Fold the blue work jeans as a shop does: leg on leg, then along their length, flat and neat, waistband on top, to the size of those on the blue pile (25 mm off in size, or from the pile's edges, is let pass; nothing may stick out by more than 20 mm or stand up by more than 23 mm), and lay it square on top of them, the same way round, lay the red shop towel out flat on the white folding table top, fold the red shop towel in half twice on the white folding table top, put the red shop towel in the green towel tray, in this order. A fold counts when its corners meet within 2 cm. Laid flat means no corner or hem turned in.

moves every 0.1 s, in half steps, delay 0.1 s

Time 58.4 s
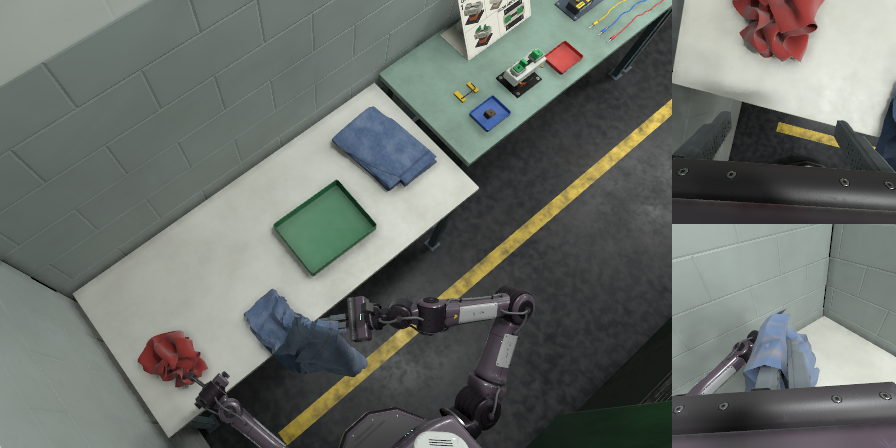C568 R492872328406534493493500600006e626879342 L395999299479596517565500576110e478964233

hold
hold
hold
hold
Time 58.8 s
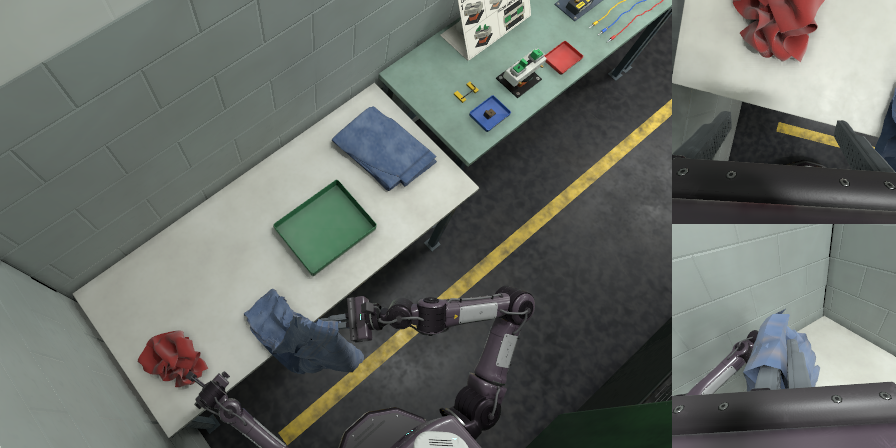C568 R492872328406534493493500600006e626879342 L395999299479596517565500576110e478964233

hold
hold
hold
hold
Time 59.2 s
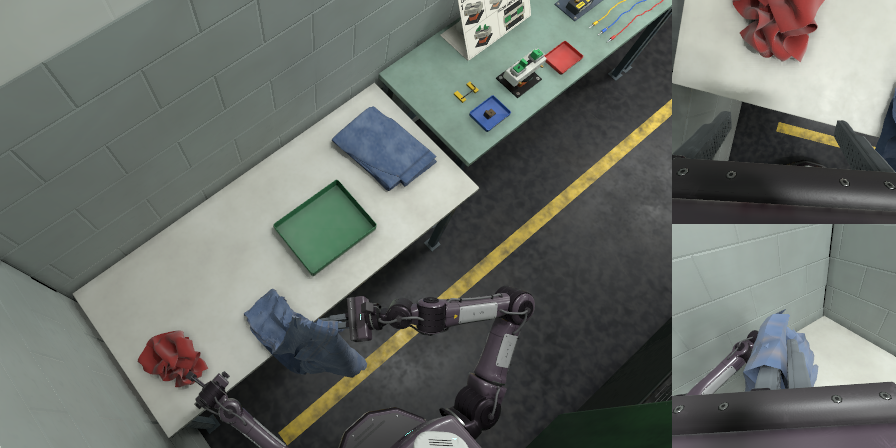C568 R492872328406534493493500600006e626879342 L395999299479596517565500576110e478964233

hold
hold
hold
hold
